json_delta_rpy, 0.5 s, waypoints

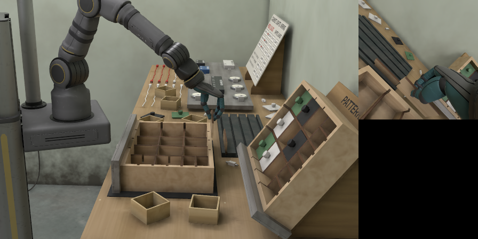R 447 -325 140, 3 -2 -100, 94 -35 4, 0, tips 12 33 103, 17 44 105, 3 45 105. Base. Camera -85 -1601 593, 30 90 -32, 95 -31 1

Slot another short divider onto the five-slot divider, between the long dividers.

{"arm": {"position": {"x": -75.0, "y": -44.2, "z": 1.4}, "rotation": {"roll": -0.9, "pitch": -0.9, "yaw": 0.0}, "thumb": {"thumb_x": 6.0, "thumb_y": 36.0, "thumb_z": -24.0}, "index": {"index_x": -1.6, "index_y": -25.2, "index_z": -15.9}, "middle": {"middle_x": 0.8, "middle_y": -15.0, "middle_z": -10.0}}}
